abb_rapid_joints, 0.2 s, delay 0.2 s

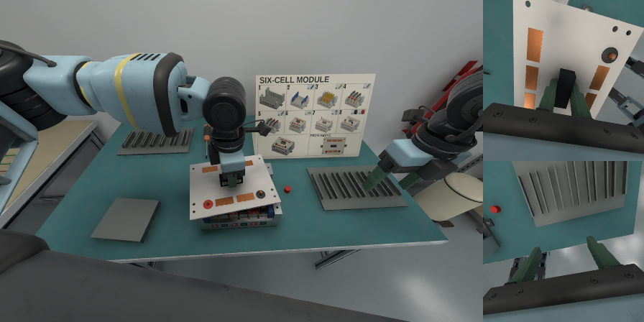R joints 124 60 -89 114 -82 96 -137, 450 -292 160, 0 0 -100, 21 -98 0, 80. L joints 130 27 -100 111 102 -82 13, 432 78 130, -1 0 -100, -93 -36 1, 24. Torso joints 420. Base. Head 9 48. Camera 186 12 476, 66 11 -74, 16 -99 0
T_ROB_R: MoveAbsJ [123.9,59.8,-88.9,114.5,-82.5,96.2,-136.9], vmax, fine, tool0;
T_ROB_R: g_MoveTo 80.0;
T_ROB_L: MoveAbsJ [129.7,26.9,-100.5,110.6,101.6,-82.2,13.0], vmax, fine, tool0;
T_ROB_L: g_MoveTo 23.6;
Set_torso [419.8];
Set_base [0.0,0.0,0.0];
Set_head [9.0,47.7];

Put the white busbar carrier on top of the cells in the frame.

T_ROB_R: MoveAbsJ [123.7,59.8,-89.0,114.4,-82.6,96.0,-136.9], vmax, fine, tool0;
T_ROB_L: MoveAbsJ [128.6,24.3,-100.8,108.4,100.6,-81.3,4.5], vmax, fine, tool0;
T_ROB_L: g_MoveTo 0.4;
Set_torso [420.7];
Set_base [0.1,0.2,0.0];
